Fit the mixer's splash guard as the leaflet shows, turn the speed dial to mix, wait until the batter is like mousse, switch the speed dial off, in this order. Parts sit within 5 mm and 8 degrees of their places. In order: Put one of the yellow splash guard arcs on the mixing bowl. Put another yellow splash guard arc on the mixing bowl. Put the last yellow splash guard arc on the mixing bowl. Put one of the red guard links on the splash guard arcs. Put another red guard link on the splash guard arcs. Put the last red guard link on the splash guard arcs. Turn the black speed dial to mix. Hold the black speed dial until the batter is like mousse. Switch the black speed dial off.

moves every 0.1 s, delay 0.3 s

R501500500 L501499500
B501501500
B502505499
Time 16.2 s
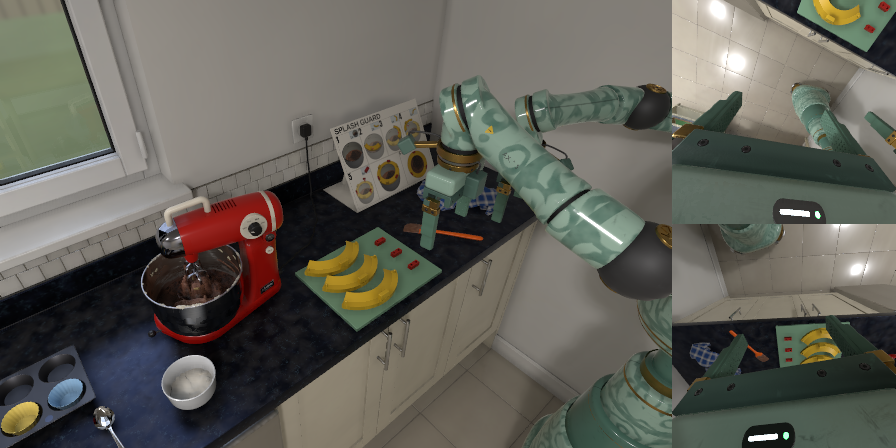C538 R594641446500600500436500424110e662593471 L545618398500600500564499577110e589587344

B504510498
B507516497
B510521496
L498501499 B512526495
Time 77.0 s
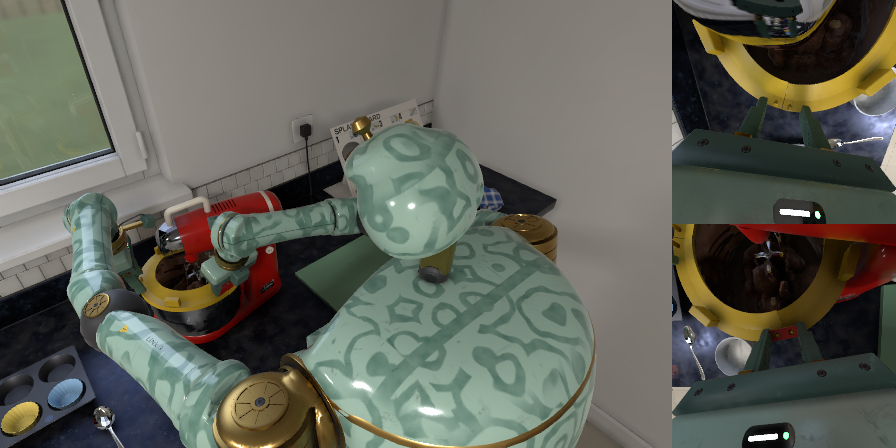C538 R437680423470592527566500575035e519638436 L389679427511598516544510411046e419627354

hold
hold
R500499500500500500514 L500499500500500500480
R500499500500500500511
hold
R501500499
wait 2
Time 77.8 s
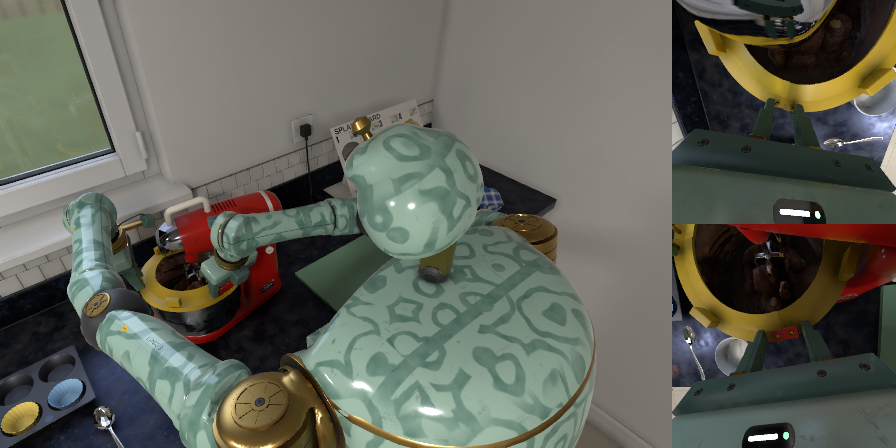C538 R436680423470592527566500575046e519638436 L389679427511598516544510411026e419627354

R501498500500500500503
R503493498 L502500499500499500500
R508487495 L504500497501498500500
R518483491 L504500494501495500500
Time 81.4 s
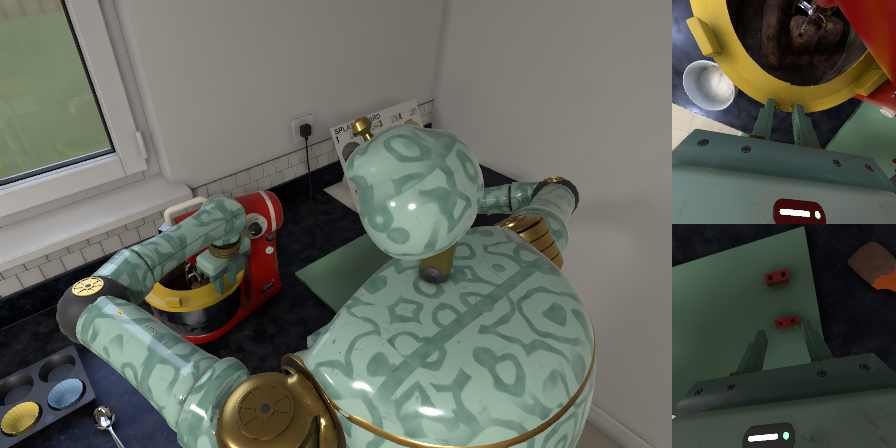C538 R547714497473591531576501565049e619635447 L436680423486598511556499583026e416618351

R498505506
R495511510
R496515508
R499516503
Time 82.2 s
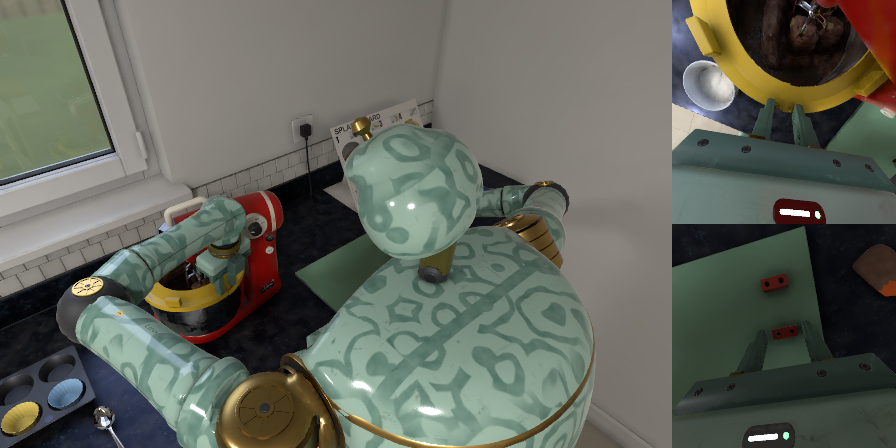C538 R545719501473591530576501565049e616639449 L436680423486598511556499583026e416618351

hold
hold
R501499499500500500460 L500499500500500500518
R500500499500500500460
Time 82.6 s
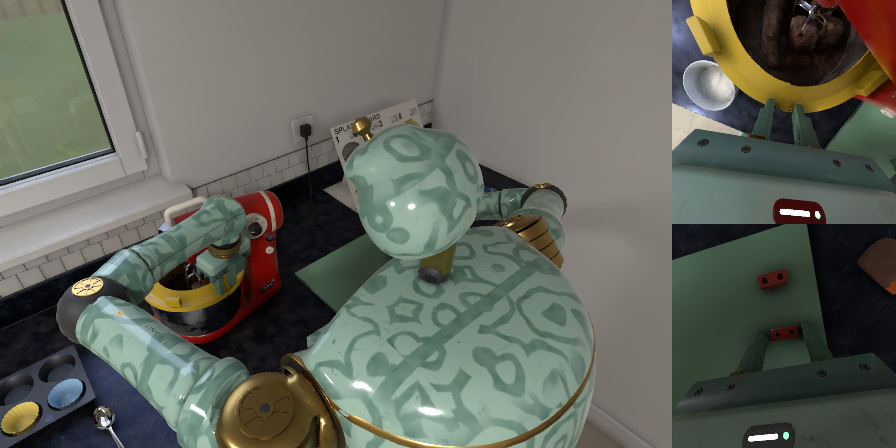C538 R545722501473591531576500565049e615640449 L436680423486598511556499583026e416618351

R500500500500500500460
R500500500500500500490
R500500500500500500490
R500500500500500500490
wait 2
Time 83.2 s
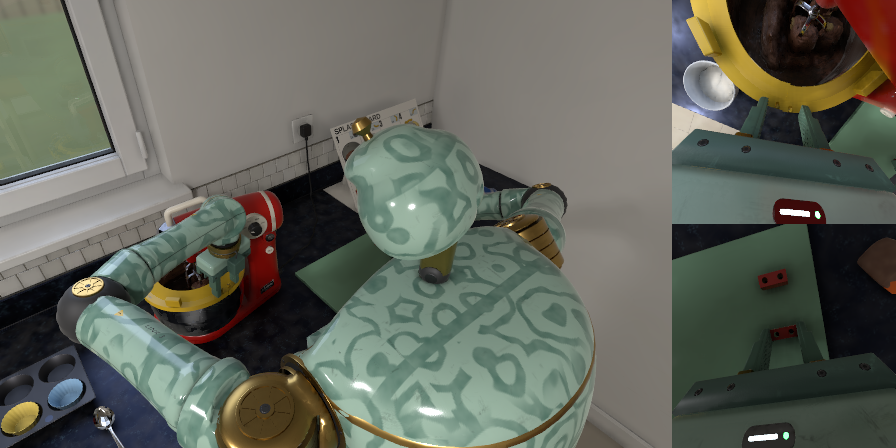C538 R545722501473591531576500565035e615640449 L436679423486598511556499583044e416618351

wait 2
R500493500 L500493500500500500505
R499485500 L500486500
R499474499 L501483499
R497468495 L501485498500501500497
R486466484500499500500 L497490494500507500500
R472470473500498500500 L491495489500515500500
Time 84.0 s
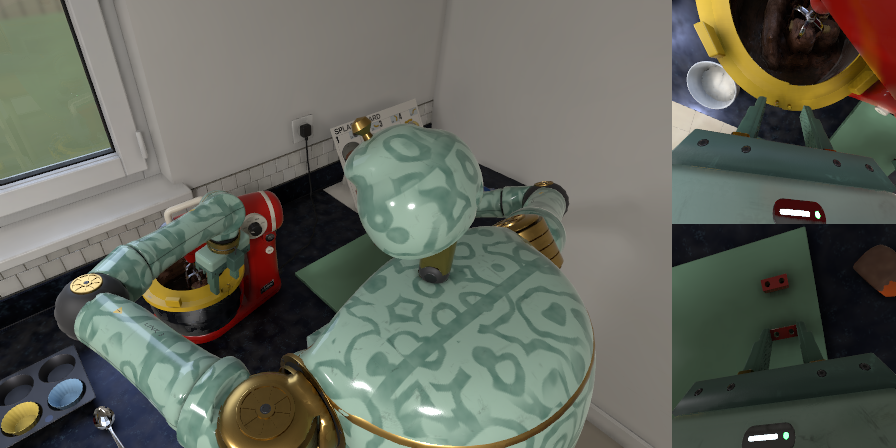C538 R545718501473591531576500565035e616639449 L436676423486598511556499583049e416616351

R461478462500497500500 L484498483500522500500
R455486455499497500500 L479499480500527500500
R453491453499497500500 L476500481500529500500
R452493453500497500500 L475500484500530500500
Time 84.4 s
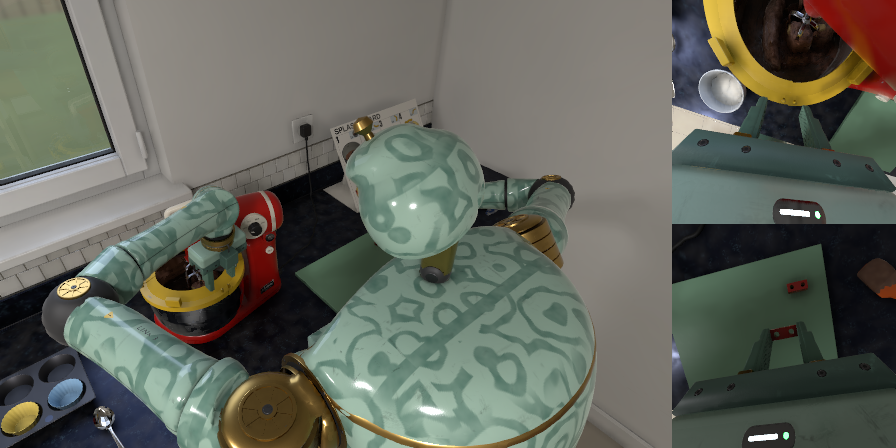C538 R538705493473591531575500566035e617635449 L434672420487598513567499574046e414615347

R451492453500496500500e460515513 L474500488499530501500
R450489452500496500500 L473501490499530501500
R451484454500496500500 L472500493500530502500
R452479458500496500500 L471500496500530502500
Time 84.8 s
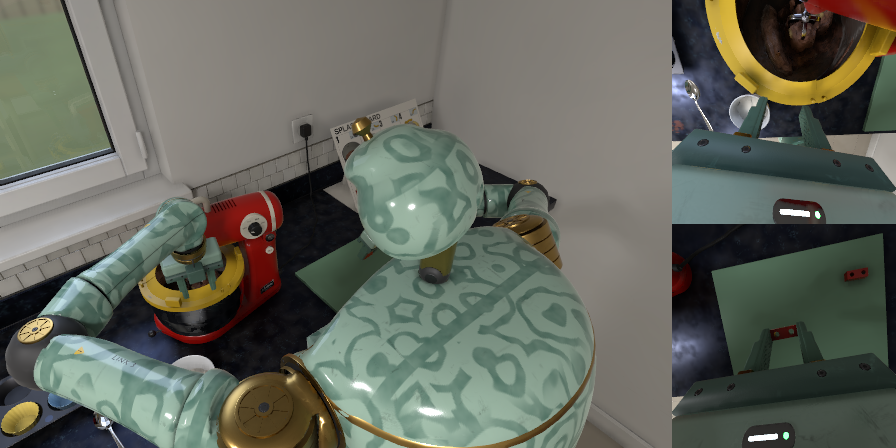C538 R518701473471591530572500569035e607641453 L424672413494598517592499540046e408620335

R451477461500496500500 L471500500500530503500
R451477463500495500500 L471501504500530503500
R450476462499495500500 L471501507501530504500
R451475461499495500500 L472500510501529504500
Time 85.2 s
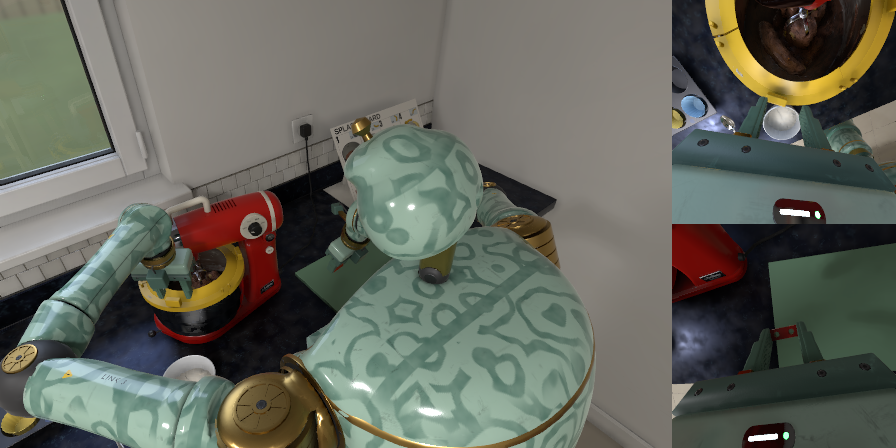C538 R497693455470591528568500573035e587645457 L413672411499598518600501497046e406624328

R451474460500495500500 L474499513502530503500
R451474461500495501500 L477497516502530503500
R451474464500496501500 L478498518502530503500
R451477466500496501500 L479498520502529503500
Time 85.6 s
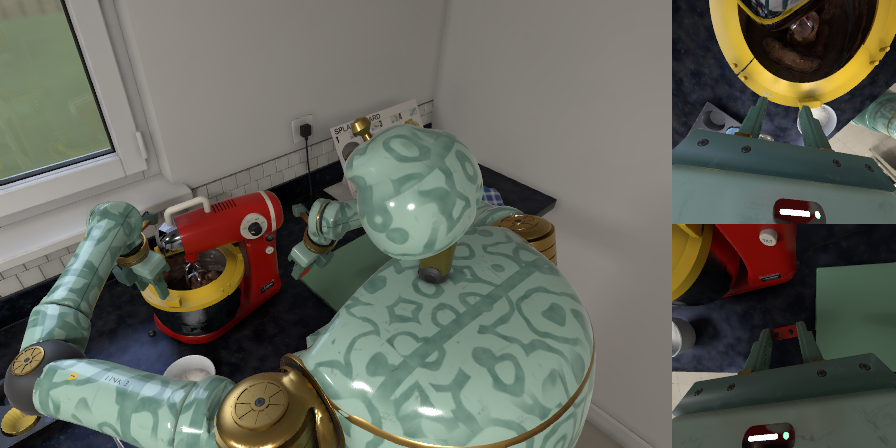C538 R479685441469591526563500577035e561643458 L402673414502598518592505461046e407627330

R453486471500496501500 L483498519502526502500
R456495478 L487498518501522502500
R466503488 L492499515501517502500
R475506496500499501500e483508483 L495499511500511501500
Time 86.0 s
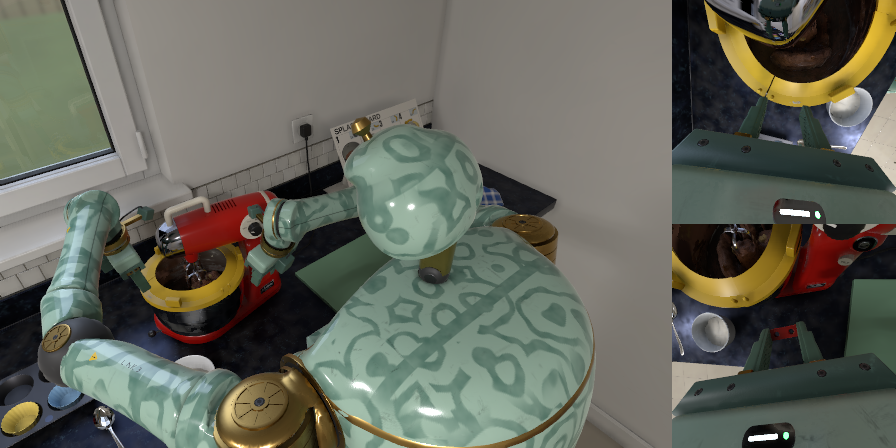C538 R456674424467591524558500581035e537635450 L392672422509598518563509423046e411628341

R487505500 L498499505500505501500
hold
hold
hold
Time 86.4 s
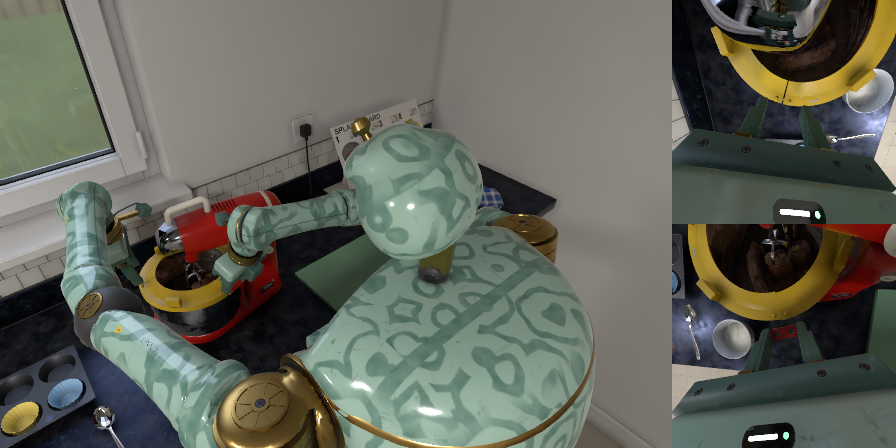C538 R442675419467591523556500583035e524635441 L389672427512598516545509411046e418625353

hold
hold
hold
R501500500 L501499500
hold
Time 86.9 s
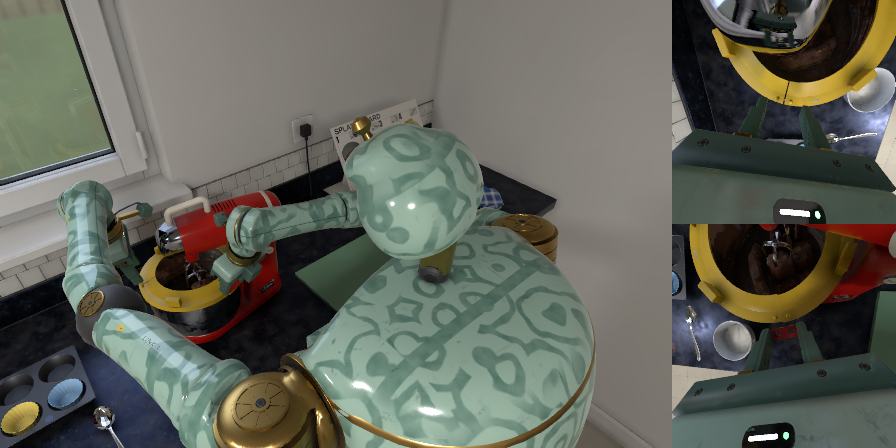C538 R442675420466591523556500583035e523636440 L389672427511598517544510411046e419625354

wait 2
R497500501500505500500 L500504501
R493500503500509499500 L500508501
R491500504500507499500 L501511500
R491500506 L501512500
R494500506 L502511500
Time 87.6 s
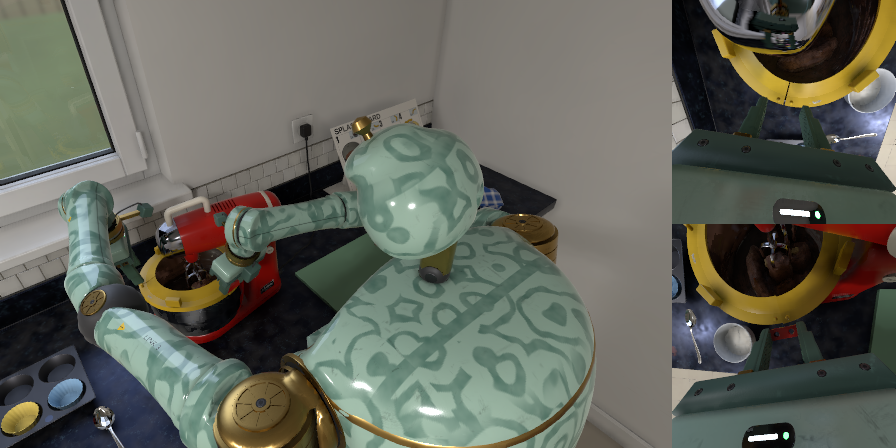C538 R441676420467591524560500580035e523636440 L389673427511598517544510411046e419625354

R496501505 L502508500
R498502502 L501506499
R498501500 L500504499
L500502499
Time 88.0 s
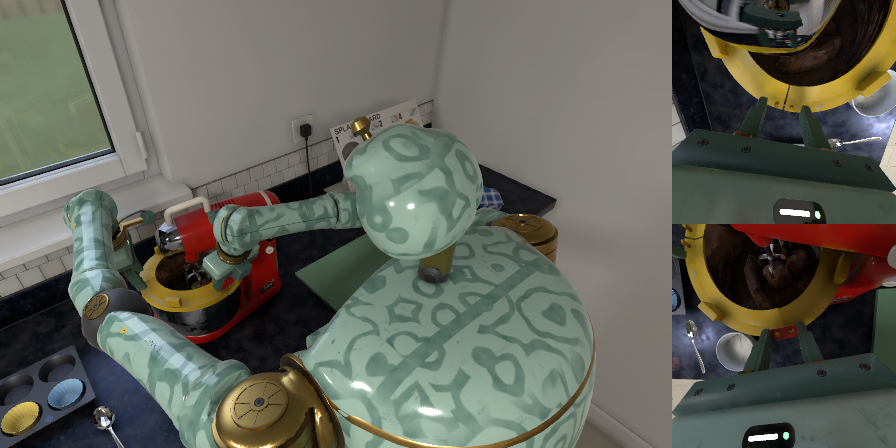C538 R438676423469592526563500577035e520635437 L390678427511598517544510411046e419627355

hold
R501500500
hold
hold
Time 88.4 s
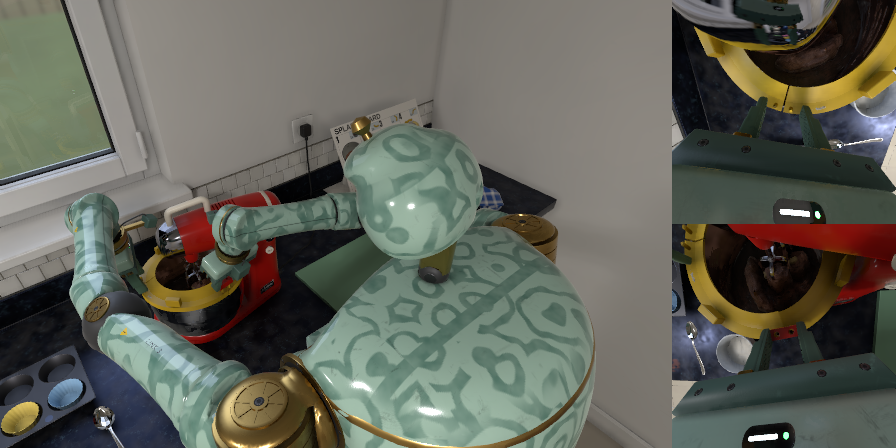C538 R437677423469592526563500577035e520636437 L390680427511598517544510411046e419629354

hold
R501499499
hold
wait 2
R500500499
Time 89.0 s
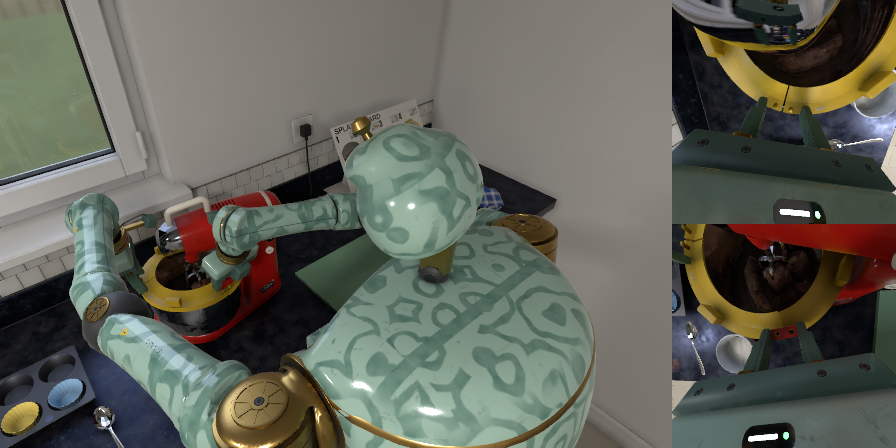C538 R437677423469592526563500577035e520636437 L390680427511598517544510411046e419629354

R500501499
R500502499
R500502499
R500503499
R500503499
R501503499
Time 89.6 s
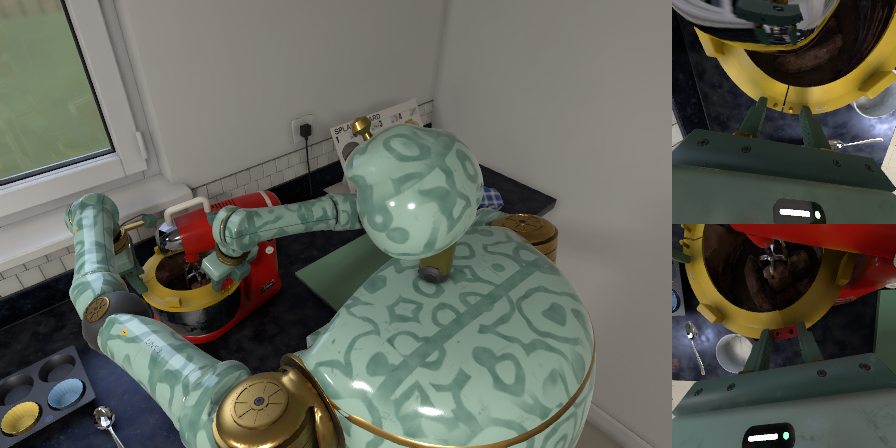C538 R437677423469592526563500577035e520636437 L390680427511598517544510411046e419629354

R501504500
R501505500
R500504500
R500503500
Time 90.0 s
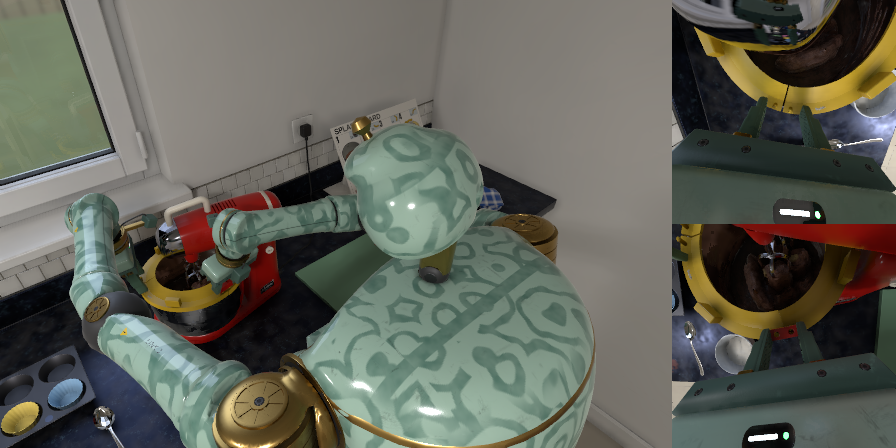C538 R437679423469591526563500577035e520637437 L390680427511598517544510411046e419629354

hold
R501502501500500500500
hold
R500502500
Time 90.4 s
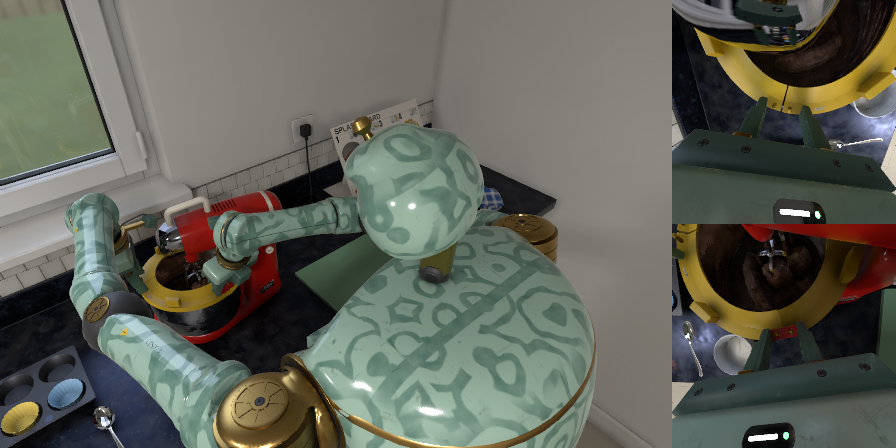C538 R437680423468591526563500577035e520638437 L390680427511598517544510411046e419629354

hold
R500503500
R500505501
R500505501499500499500
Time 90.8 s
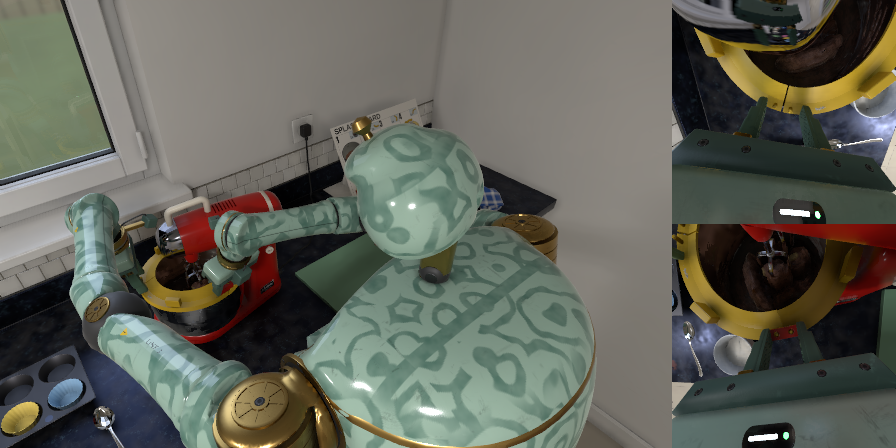C538 R437680423468591526563500577035e520638437 L390680427511598517544510411046e419629354

hold
hold
R500500500500500500500
hold
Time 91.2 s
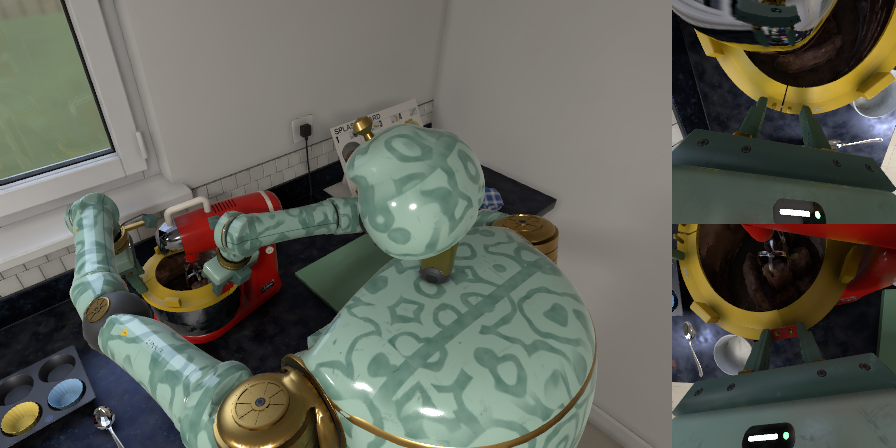C538 R437680423468591525563500578035e520638437 L390679427511598517544510411046e419629354

hold
R500500500
hold
R500500500500500500514 L500499500500500500480
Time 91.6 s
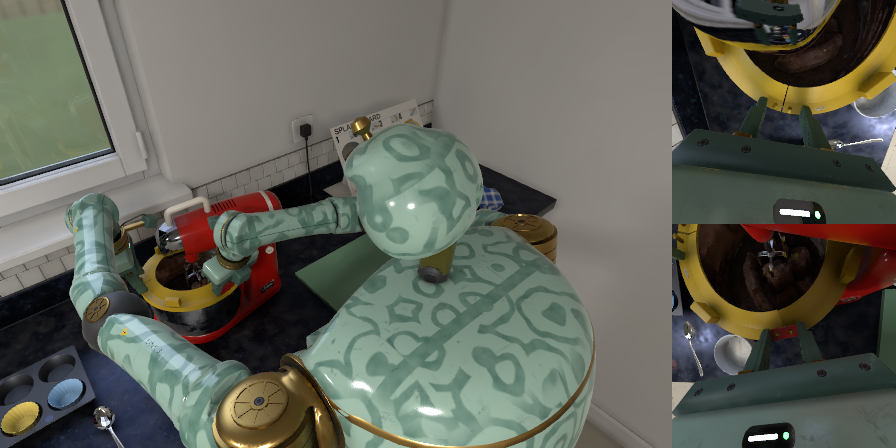C538 R437680423468591525563500578035e520638437 L390680427511598517544510411046e419629354

R500500500500500500511 L500500500
hold
hold
hold
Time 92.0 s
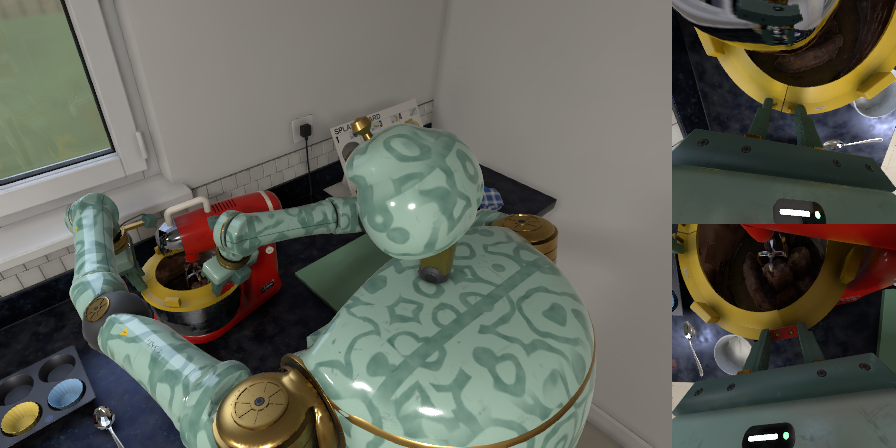C538 R437680423468591525563500578049e520638437 L390680427511598517544510411026e419629354

hold
R503495497500500500503 L500499498500499500500
R508489494 L500498496500498500500
R517483491 L501498493500495500500
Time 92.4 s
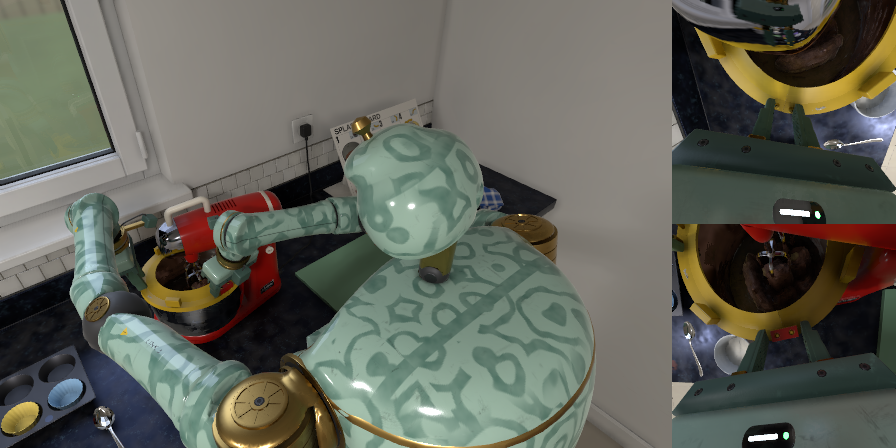C538 R437680423468591525563500577046e520638437 L390680427511598517544510411026e419629354

R528483490 L503498492500493500500
R543493503500501499500 L505499491500490500500
R555507518500502499500 L508499490500487500500
R557518531499503499500 L511500488500484499500
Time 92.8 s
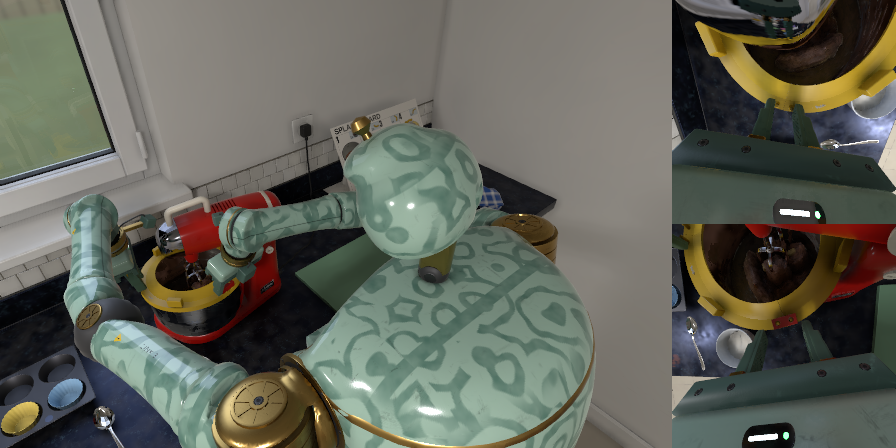C538 R441675420468591525563501578049e521636439 L390679425510598517549510413026e417629352

R554523536499503499500 L513500486499482499500
R553526538500503499500 L515501484499479498500
R553528538e563520515 L519501484499476498500
R553529539500502499500 L522500485498474497500
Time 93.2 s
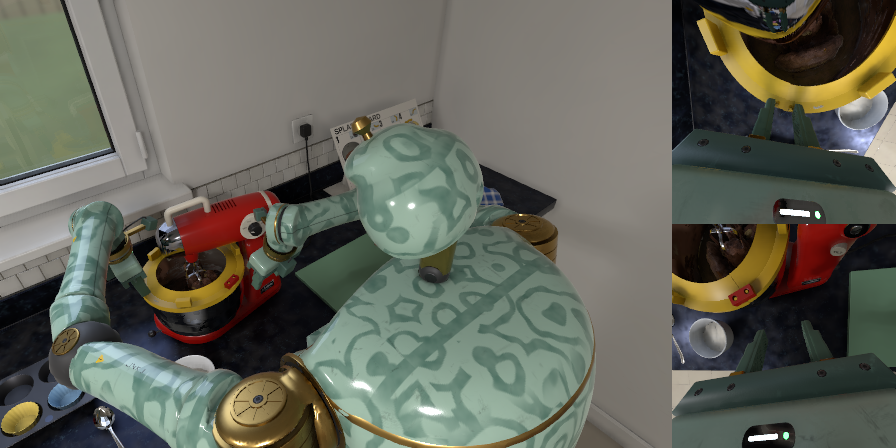C538 R463678429469591526565501576049e537636451 L393679421507598519565510425026e412632342

R553527539500503499500 L524500486498473497500
R554525540500503500500 L525499488499472497500
R554521539500503500500 L525499490499473497500
R552518539500503500500 L526500493499473496500
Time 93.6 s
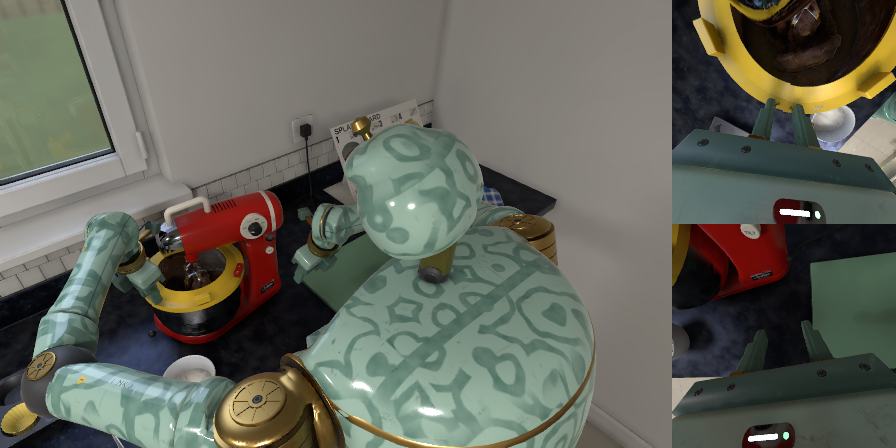C538 R484690445470592527568501574049e563644458 L400680415503598519588507452026e408632332

R548516541500503499500 L527501497499472496500
R542513549 L527501500499472497500
R538510556501502500500 L527501502500472497500
R535508559501503500500 L527501504500472498500
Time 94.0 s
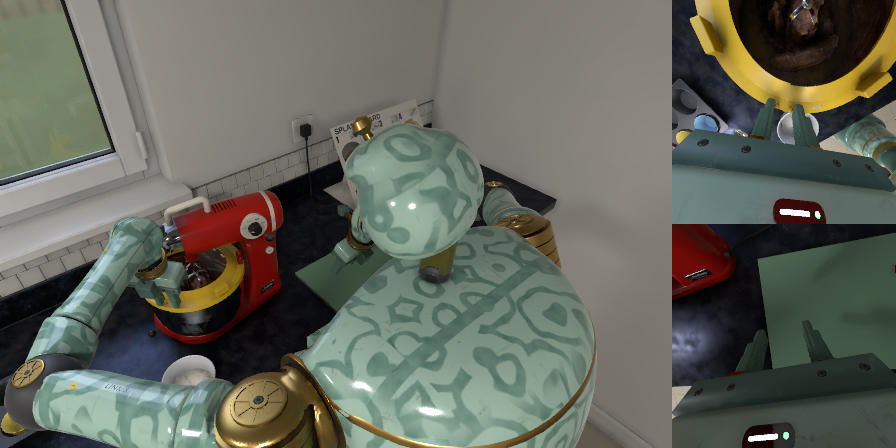C538 R506699461471592528571501571049e590645457 L410680411499598518599503490026e407631328

R533506559500503500500 L527499506500472499500
R532505558500503500500 L526498509500473499500
R530505556 L524497512500473499500
R526509550501502500500 L522498513500474500500
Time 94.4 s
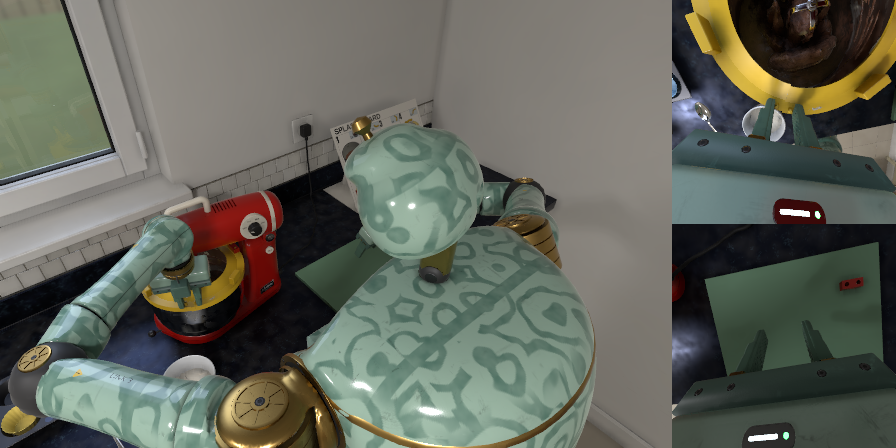C538 R522703484473592529573500568049e605640454 L421680412495598517595500531026e407628331

R520513541501502500500 L519498514500477500500
R513519525 L516499513500480500500
R506520511 L512499512500483500500
R501514502 L509499510501487500500
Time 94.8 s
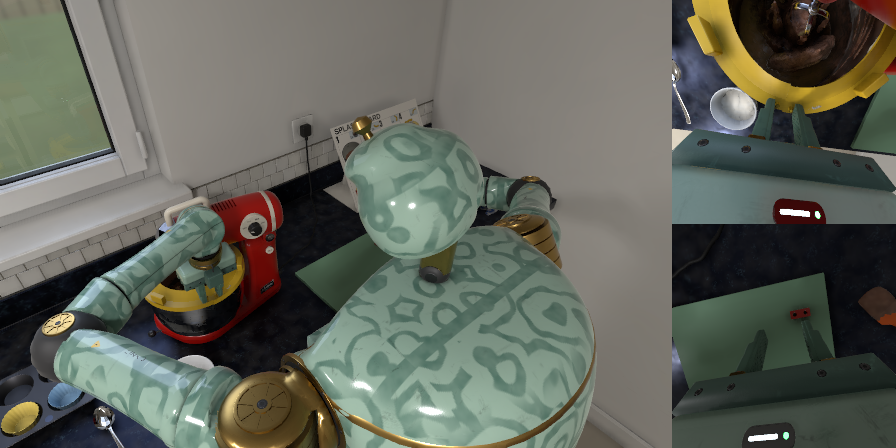C538 R534706507473592530575500566049e608638453 L430680417489598514577500564026e410624340

L506500507501490499500
R499500499 L504500504500493499500
L503500502500496500500
hold
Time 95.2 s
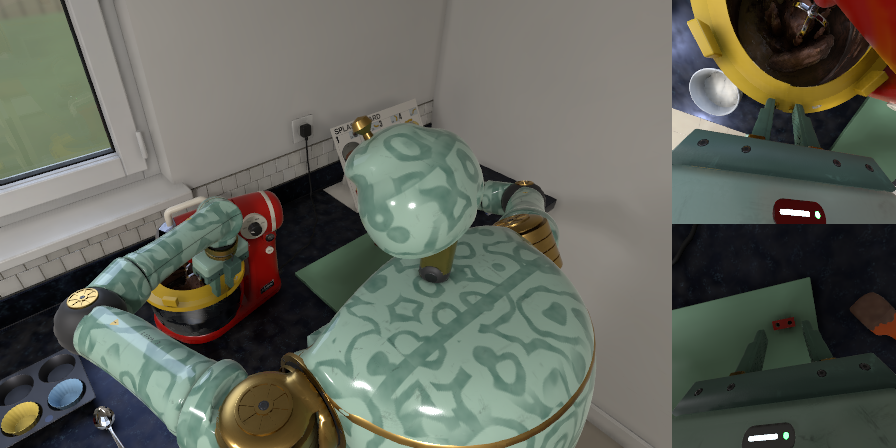C538 R536713512474592530576500565049e606641453 L435679421486598511561500579026e415621349

hold
L500499500
hold
R499501500
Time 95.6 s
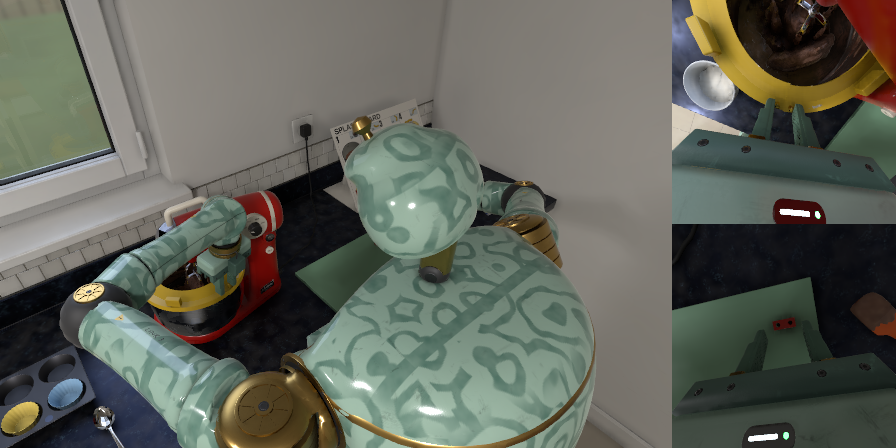C538 R536713512474592530576500565049e605642453 L436680423486598510556499583026e416621351

R497506503500501501500
R494512505500502501500
R495516504
R499517502
R501513500
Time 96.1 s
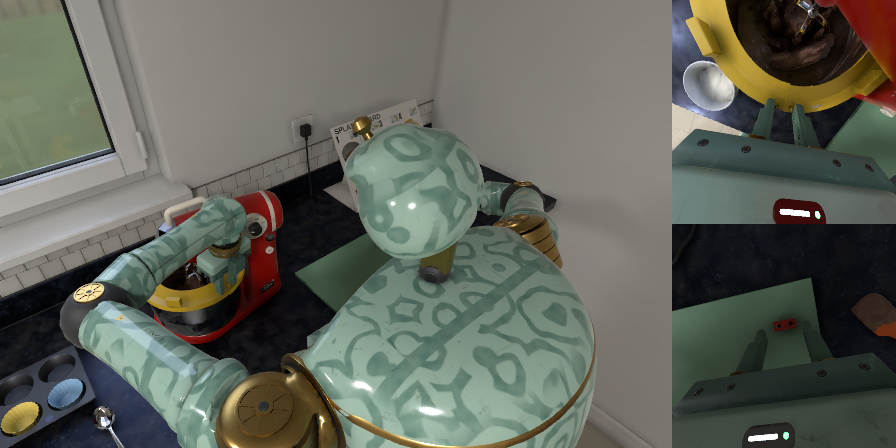C538 R536714512474591531576500565049e604642453 L436680423486598511556499583026e416621351

R501508500
R500504500
hold
hold
